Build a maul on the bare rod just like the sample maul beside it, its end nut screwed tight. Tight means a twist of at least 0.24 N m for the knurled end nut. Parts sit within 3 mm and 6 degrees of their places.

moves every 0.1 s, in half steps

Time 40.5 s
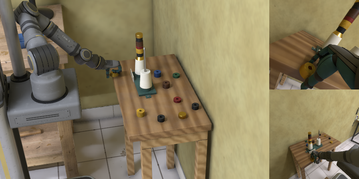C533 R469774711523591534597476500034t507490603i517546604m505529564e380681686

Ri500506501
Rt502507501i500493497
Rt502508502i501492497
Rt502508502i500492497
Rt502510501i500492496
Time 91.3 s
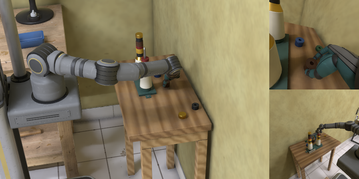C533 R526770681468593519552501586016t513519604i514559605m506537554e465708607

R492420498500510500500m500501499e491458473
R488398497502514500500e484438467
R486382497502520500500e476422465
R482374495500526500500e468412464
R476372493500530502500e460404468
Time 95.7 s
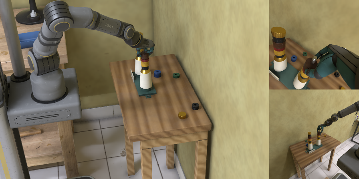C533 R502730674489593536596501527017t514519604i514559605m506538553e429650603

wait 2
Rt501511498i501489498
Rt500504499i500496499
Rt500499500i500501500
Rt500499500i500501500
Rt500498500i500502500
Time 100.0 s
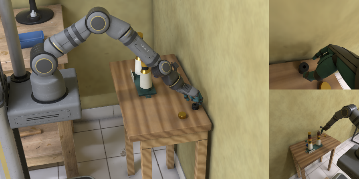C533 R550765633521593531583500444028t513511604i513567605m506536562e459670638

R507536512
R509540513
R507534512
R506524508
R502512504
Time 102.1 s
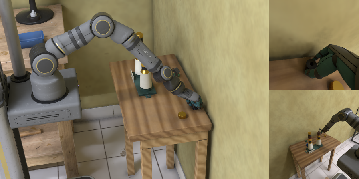C533 R552773636521593531583500444016t513519605i513559605m506536562e462677642

Rt501510498i501490498m500500498
Rt501515496i502485496m500500497
Ri502486496m500500497
Rt501515496i502485496m500500497
Rm500500497
R498492500
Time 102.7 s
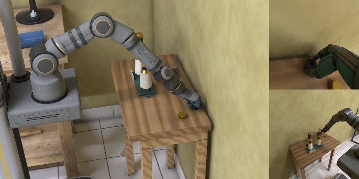C533 R552773636521593531583500444014t513521604i513558605m506536558e462677642

R498480500500502500500m500500497
R496462502
R492442506500504500500
R483422513500504500500m500500498
R471406522500506500500
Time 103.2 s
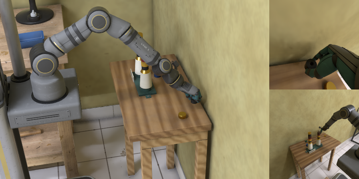C533 R551764637522593530582500442014t513521604i513558605m506536555e458670642

R460398530500508500500e440424501
R452400533500510502500m500501499e432426502
R448404537500512502500e427432508
R442408543500514502500e423440514
R435414548500516500500e419446514
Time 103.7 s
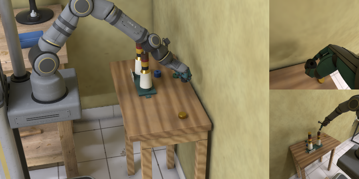C533 R540741645524593529577500436014t513521604i513557605m506537553e442654644

R431418550500518500500
R427422552500520502500
R427422554500522502500
R423426556500524502500
R421430556500526500500
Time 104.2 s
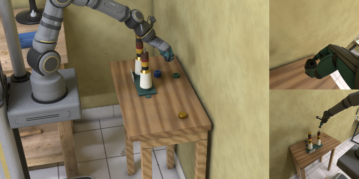C533 R523723657528593525565500424014t513521604i513557605m506537553e424644643

R419436558500526500500
R414444563500528502500
R416460563500528502500
R425482560500528502500
R444504543500520500500
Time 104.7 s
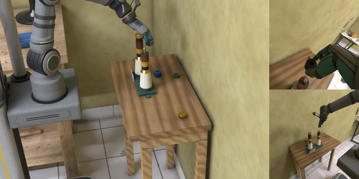C533 R504712671533593518548500412014t513521604i513557605m506537553e415641641

R469520524
R490522505500504502500
R498514500
hold
hold
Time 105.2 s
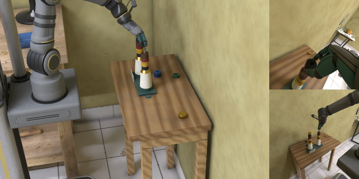C533 R500716674533593517544501410014t513521604i513557605m506537553e415642643

hold
hold
hold
R502500498
R504500498
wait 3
R502504498
R504510498
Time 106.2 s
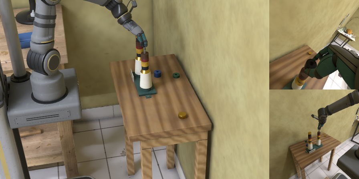C533 R500716674533593517544501410014t513521604i513557605m506537553e416642643

R504514498
R502514498
R500512498
R500512498
hold
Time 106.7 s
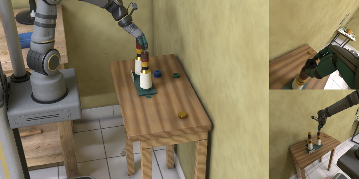C533 R501719673533593517544501410014t513521604i513557605m506537553e416642644

hold
hold
R502514500
R502526500
R502532500
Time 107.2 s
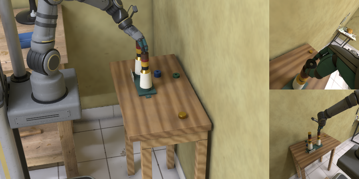C533 R501722674533593517544501410014t513521604i513557605m506537553e417643645

R502526498
hold
hold
hold
R502500498t500511498i501489497
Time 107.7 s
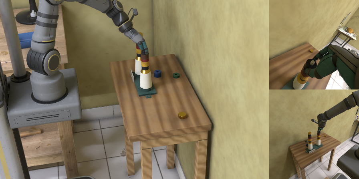C533 R501725674533593517544501410014t513521604i513557605m506537553e418643647

Rt500504499i500496499
Rt500499500i500501500
Rt500499500
R500500498t500498500i500502500
Rt500498500i500502500
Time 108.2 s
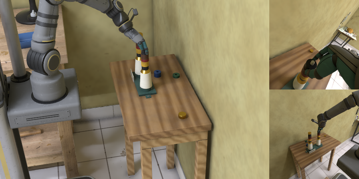C533 R501725674533593517544501410018t513518604i512560605m506537553e418643647

Rt500495500i500506500m500500501
Rt500493500i500507500m500499505
Rm500500505
Rm500500505
Rm500500505
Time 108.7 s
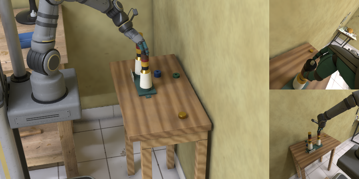C533 R501725674533593517544501410028t512511604i512567605m506537558e418643647

Ri500501500
hold
Rm500500502
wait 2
R492490494500506500500
R485478485500512500500
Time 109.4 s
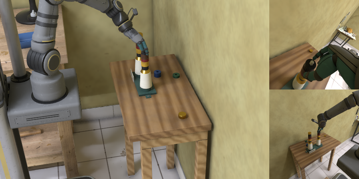C533 R500724673533593516542501409028t512511604i512567605m506536563e418643647

R484460471500520500500
R494452458500526500500
R531460444500534500500
R568478434498538500500
R592504429498538500500
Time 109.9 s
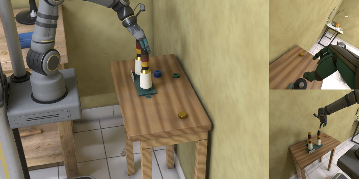C533 R506716662536593507519500402028t512511604i512567605m506536563e419643645

R594524425500536500500
R587542419500532500500
R579554414500530498500
R563568411500528498500
R551578411500526498500
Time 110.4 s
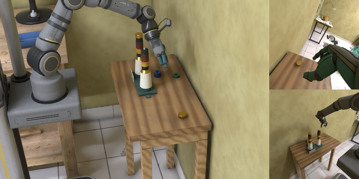C533 R523728643537593498494500400029t512511604i512567605m506536563e435652653

R537588414500522500500
R530594422500520500500
R524602429500518498500
R523608441500514498500
R519606455500510498500
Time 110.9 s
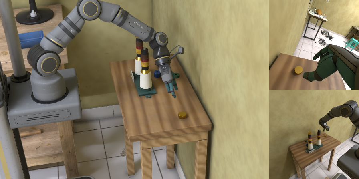C533 R530751627536593492479500402029t513511604i512567605m506536563e449664654

R518596469500508500500
R513576481
R511558491500504500500
R506532494
R502514498
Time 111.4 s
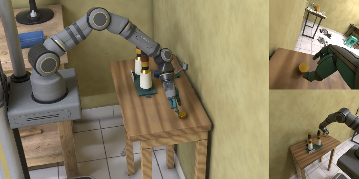C533 R532765623536593491475500403029t512511604i512567605m506536563e457676655

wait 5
R500498500
hold
hold
hold
R506510498
R510522499
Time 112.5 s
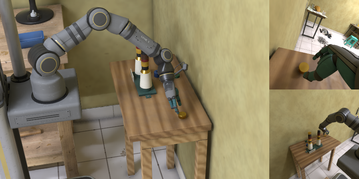C533 R533766623536593491475500403029t512511604i512567605m506536563e457677655

R516534497
R516540495
R514534495
R508524496
R504512496
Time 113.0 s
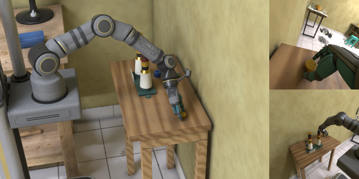C533 R536773623536593491475500403029t512511604i512567605m506536563e461684654

hold
hold
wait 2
Rt500503500i500497500
Rt500505500i500495500
hold
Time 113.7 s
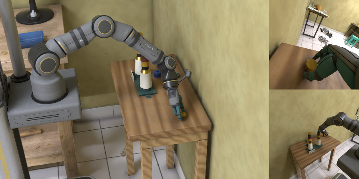C533 R536774622536593491475500403027t513512604i512565605m506536563e461684654

Rt500505500i500495500
Rt500505500i500495500
Ri500495500
Rt499504500i500497500
Rt499504500i500501500
Rt499505500
Rt500501500i501498500
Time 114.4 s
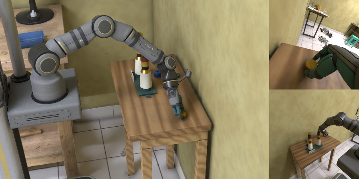C533 R536774623536593491475500403018t513518605i512561605m506536563e461684654

Rt500506499i501491499m500500499
Rt501512497i502486497m500500497
Rt501516496i502484496
Rt500513497i501488497m500500497
Rt500509498i501492498m500500497
Rt500508499i500493499
Rm500500497
hold
R500498500m500500497
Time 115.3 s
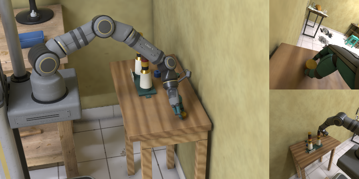C533 R536774622536593491475500403016t513519605i512558606m506537556e461684654

R500488500
R498472500i501492498m500501498
R496448504500496500500
R491430510500494500500
R485410523500492500500
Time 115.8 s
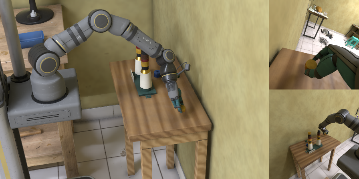C533 R535764624536593492478500402017t513519605i512558606m506538554e458678654

R476400533500490500500t501510498i502490498
R469396544500488500500t500512497i502489497m500500499e444418499
R465398550500486500500t500513497i502487497
R461402556500482500500t501515496i502486496
R457406560500480500500t501516496i502484496
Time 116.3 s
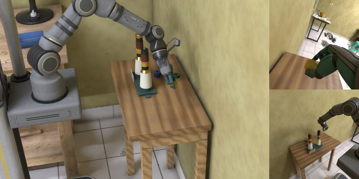C533 R528741635538593496490500401016t513519605i513558606m506538553e445660655

R454410564500478502500
R452414565500476502500i502484495
R450420569500474502500
R448424573500470500500
R448430577500468500500
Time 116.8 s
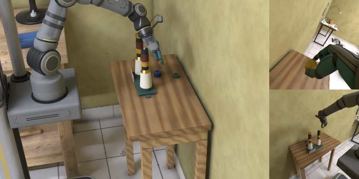C533 R516722651538593504511500401016t513519605i512558605m506538553e429648651

R446434579500466500500
R443444581500464502500
R443456581500462502500
R448478575500466502500
R454498564500470500500
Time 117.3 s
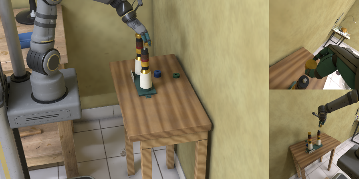C533 R503712670535593514538500407016t513519605i512558605m506538553e417642644

R472516540502482500500
R487524517
R498520502500498502500
hold
hold
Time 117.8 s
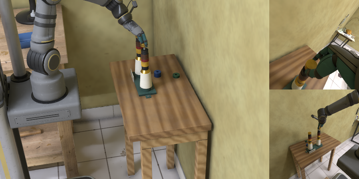C533 R501716673533593516543500410016t513519605i512558605m506538553e416642644

R500498498502500500500
hold
hold
R502504496
R502510496
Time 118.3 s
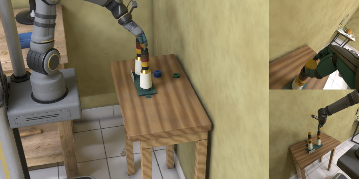C533 R501716673533593517543501410016t513519605i512558605m506538553e416641644

R502514494
R502514496
R502512498
R500512498
hold
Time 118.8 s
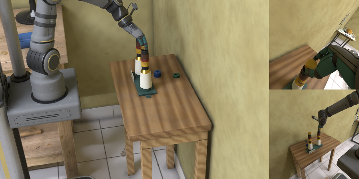C533 R501718673534593517543501410016t513519605i512558605m506538553e416642644

hold
R502508500
hold
hold
R502498498
R502490498
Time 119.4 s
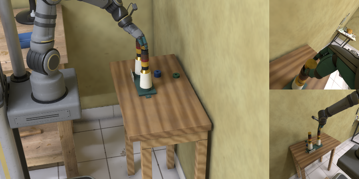C533 R501719673534593517543501410016t514519605i512558605m506538553e416642644

R502490500
hold
R500502500
R500508500
R500512500
